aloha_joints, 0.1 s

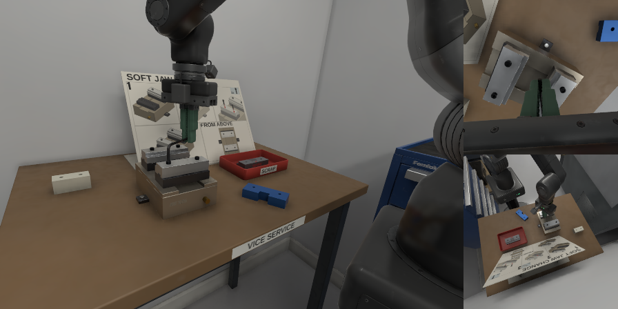R joints -20 36 88 0 56 88, 535 104 137, -1 0 -100, -93 -37 1, 4. Torso joints 498. Camera 133 419 265, 62 -72 -31, -74 -67 7
[-0.349, 0.630, 1.539, 0.002, 0.978, 1.536, 0.03, 0.498]

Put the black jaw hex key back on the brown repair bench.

[-0.349, 0.609, 1.533, -0.002, 1.000, 1.542, 0.00, 0.498]
